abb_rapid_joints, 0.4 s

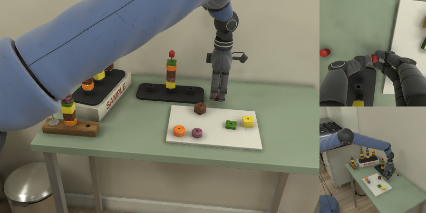R joints -40 127 8 84 -56 32 -65, 703 -764 37, -4 1 -100, -99 10 4, 4, tips 0 -13 173, 15 15 176, -15 12 175. Torso joints 605. Base. Camera -336 -565 674, 83 0 -56, 1 -100 1
MoveAbsJ [-40.4,126.5,8.1,83.8,-56.2,31.6,-65.5], vmax, fine, tool0;
g_MoveTo 4.3;
Set_thumb [0.0,-13.5,173.2];
Set_index [15.2,14.6,176.4];
Set_middle [-15.2,12.0,175.2];
Set_torso [604.8];
Set_base [0.0,0.0,0.0];

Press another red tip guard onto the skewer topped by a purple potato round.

MoveAbsJ [-30.7,128.4,7.5,89.9,-62.6,33.3,-63.7], vmax, fine, tool0;
g_MoveTo 0.0;
Set_thumb [0.0,-2.2,168.6];
Set_index [15.2,1.8,171.4];
Set_middle [-15.2,5.4,172.8];
Set_base [0.0,-0.1,0.0];
